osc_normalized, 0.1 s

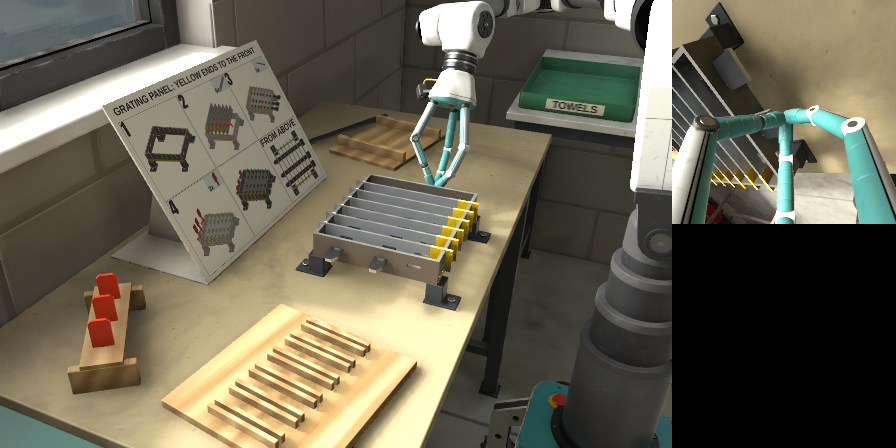R 379 2 58, -2 50 -87, -85 -47 -25, 0, tips 0 -3 198, 5 2 200, -2 4 200. Base. Camera 75 1022 569, 38 -78 -49, -90 -44 0

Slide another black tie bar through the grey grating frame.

[0.003, -0.010, 0.000, 0.000, 0.000, 0.000, 0.61, 0.000, 0.000, 0.000, 0.000, 0.000, 0.000, 0.000, 0.000, 0.000, 0.000, 0.000, 0.000]
